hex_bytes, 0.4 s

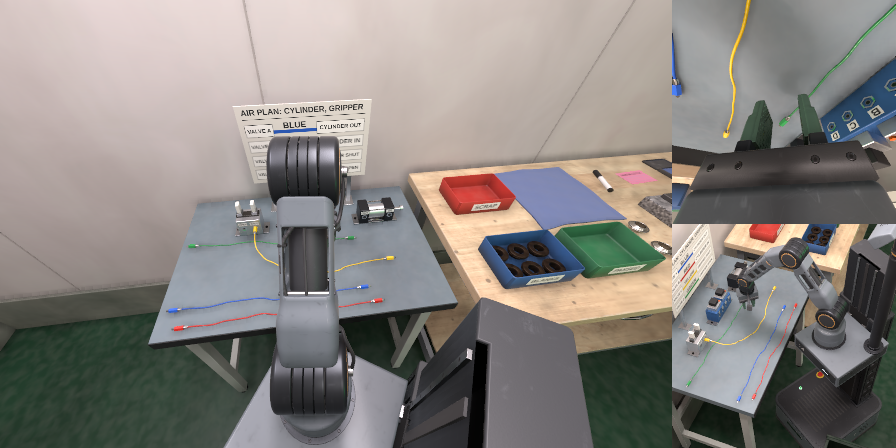R -35 634 556, 5 100 6, -74 0 67, 35. Base. Head -65 46. Camera 722, 0 72 70, 100 0 0

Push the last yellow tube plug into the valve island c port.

5EC4CC889856811B77972800800800800800
